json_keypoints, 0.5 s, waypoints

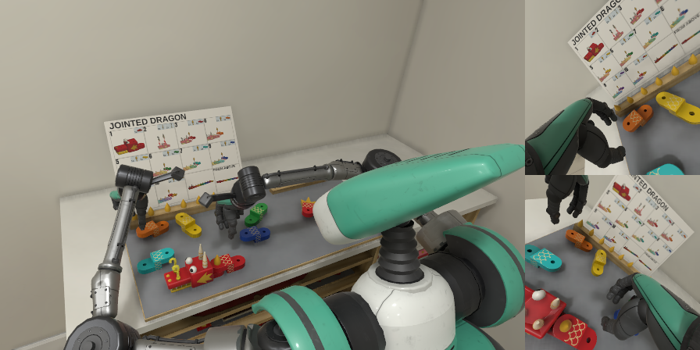R 545 147 98, -5 0 -100, 100 2 -5, 31, tips 15 24 124, 24 70 125, 6 70 125, -10 40 65, -22 39 58. L 658 354 118, 4 0 -100, -100 -9 -4, 46, tips 15 -16 125, 24 -77 126, 7 -78 126, -10 -41 66, -21 -39 59. Base. Camera -129 419 726, 75 -41 -53, -45 -89 6
{"right": {"points": [551.2, 146.3, 217.8, 520.0, 146.1, 99.2, 570.6, 147.2, 96.7], "thumb": [15.0, 24.1, 124.3], "index": [23.7, 69.9, 125.3], "middle": [6.2, 69.6, 125.5], "ring": [-9.6, 40.0, 64.9], "little": [-21.6, 39.1, 58.0]}, "left": {"points": [653.2, 353.4, 237.6, 624.6, 351.1, 116.5, 690.5, 356.9, 118.9], "thumb": [14.7, -16.2, 124.6], "index": [23.9, -77.3, 125.5], "middle": [6.7, -77.6, 125.8], "ring": [-9.8, -40.5, 65.9], "little": [-21.1, -39.0, 59.4]}, "base": [0.0, 0.0, 0.000]}

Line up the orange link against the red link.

{"right": {"points": [649.5, 56.3, 241.2, 618.7, 55.4, 122.6, 668.5, 56.7, 120.1], "thumb": [15.1, 24.2, 124.3], "index": [23.9, 69.6, 124.7], "middle": [6.2, 70.2, 125.5], "ring": [-9.6, 40.1, 66.3], "little": [-21.3, 38.9, 59.7]}, "left": {"points": [680.5, 319.4, 183.7, 667.9, 315.4, 60.0, 730.2, 334.9, 70.7], "thumb": [14.8, -16.3, 124.6], "ring": [-9.8, -40.4, 65.8], "little": [-20.8, -39.1, 59.0]}, "base": [0.0, 0.0, -0.001]}
